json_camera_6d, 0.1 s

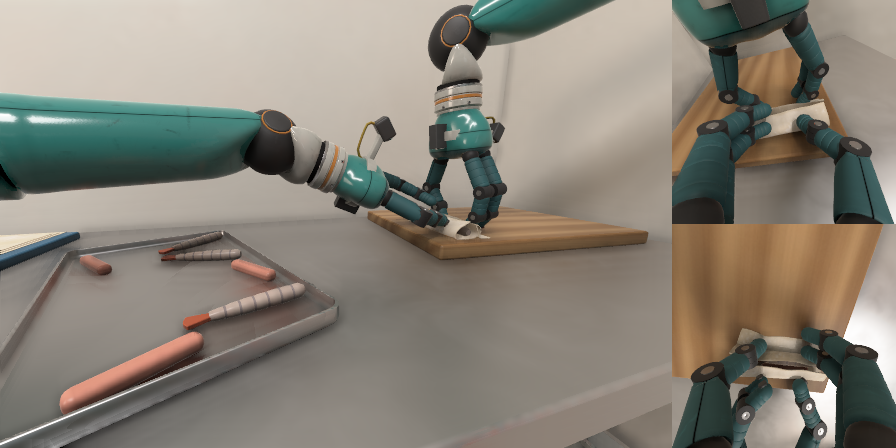R 182 -10 394, 10 97 22, 41 16 -90, 38, tips 0 -28 146, 12 27 146, -12 27 147. L 133 -17 377, 90 32 30, 14 44 -89, 27, tips 0 23 146, 12 -22 147, -12 -22 147. Base. Head -18 12. Camera 960, 0 -98 -21
{"right": {"position": [0.182, -0.010, 0.394], "rotation": [0.904, -0.184, 0.386, 0.415, 0.160, -0.896], "gripper": 0.038, "thumb": [0.000, -0.028, 0.146], "index": [0.012, 0.027, 0.146], "middle": [-0.012, 0.027, 0.147]}, "left": {"position": [0.133, -0.017, 0.377], "rotation": [0.421, -0.837, -0.350, 0.141, 0.442, -0.886], "gripper": 0.027, "thumb": [0.000, 0.023, 0.146], "index": [0.012, -0.022, 0.147], "middle": [-0.012, -0.022, 0.147]}, "base": [0.000, 0.000, 0.000], "head": [-0.313, 0.209]}

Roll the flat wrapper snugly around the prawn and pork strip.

{"right": {"position": [0.179, -0.009, 0.394], "rotation": [0.897, -0.177, 0.405, 0.430, 0.139, -0.892], "gripper": 0.040, "thumb": [0.000, -0.029, 0.146], "index": [0.012, 0.027, 0.146], "middle": [-0.012, 0.029, 0.148]}, "left": {"position": [0.136, -0.017, 0.377], "rotation": [0.421, -0.837, -0.350, 0.142, 0.442, -0.886], "gripper": 0.027, "thumb": [0.000, 0.023, 0.145], "index": [0.012, -0.022, 0.147], "middle": [-0.012, -0.022, 0.147]}, "base": [0.000, 0.000, 0.000], "head": [-0.312, 0.209]}
